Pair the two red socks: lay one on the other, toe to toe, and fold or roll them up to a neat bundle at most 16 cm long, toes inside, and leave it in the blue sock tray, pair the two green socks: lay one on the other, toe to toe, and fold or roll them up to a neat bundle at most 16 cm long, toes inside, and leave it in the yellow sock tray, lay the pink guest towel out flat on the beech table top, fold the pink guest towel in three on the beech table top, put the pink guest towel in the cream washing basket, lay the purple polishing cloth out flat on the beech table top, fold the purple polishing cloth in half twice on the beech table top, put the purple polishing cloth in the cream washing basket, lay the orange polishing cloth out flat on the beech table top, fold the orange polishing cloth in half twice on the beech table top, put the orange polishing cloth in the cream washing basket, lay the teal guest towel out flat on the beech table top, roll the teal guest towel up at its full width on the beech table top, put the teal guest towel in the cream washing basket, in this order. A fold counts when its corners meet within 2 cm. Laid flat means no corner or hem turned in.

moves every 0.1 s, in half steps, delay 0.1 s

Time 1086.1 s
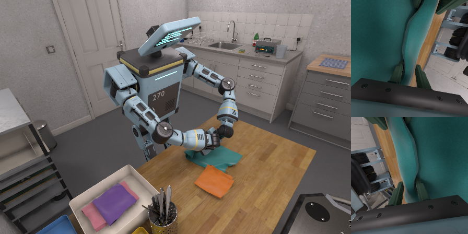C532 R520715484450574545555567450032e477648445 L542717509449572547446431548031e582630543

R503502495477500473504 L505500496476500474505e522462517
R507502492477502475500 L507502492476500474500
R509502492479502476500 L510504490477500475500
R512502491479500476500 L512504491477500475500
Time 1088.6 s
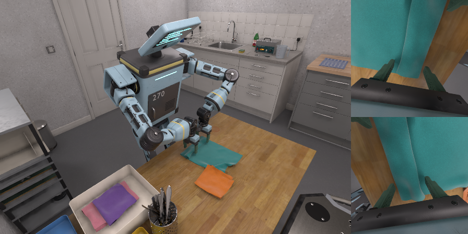C532 R517717486502600499574498433078e465646431 L541718512500600501425500567076e589621553

R497516501498500496490 L498514503496500495490
R499510502498500496500 L499508502498500496500
R496504502497500498484 L497504501498500496485
R495502504497500498500 L494502503
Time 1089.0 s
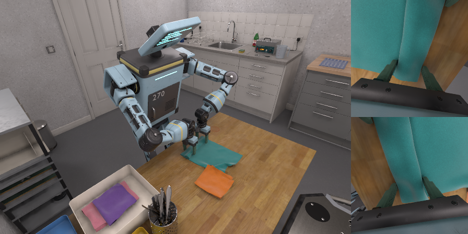C532 R516721486506600496574493433068e464648431 L540722513504600497425505566066e589624554

R494502506498500496490 L493502505498500499490
R493502505 L494502506499500497500
R494502503498500499490 L495500504499500497490
R491502504497500498490e503498499 L494500503497500498490
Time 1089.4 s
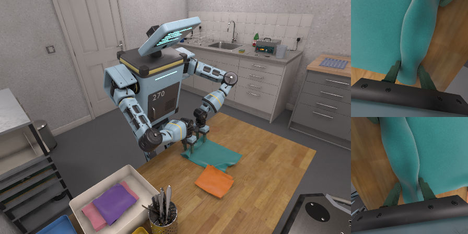C532 R514721487508600494574490434048e463648432 L539722514505600496425507566047e588625554

R493500505497500498495 L494500503497500498495
R494500506498500496500 L493502508
R494502506498500496495 L493500508498500496495
R493502505498500496500 L494500506498500496500
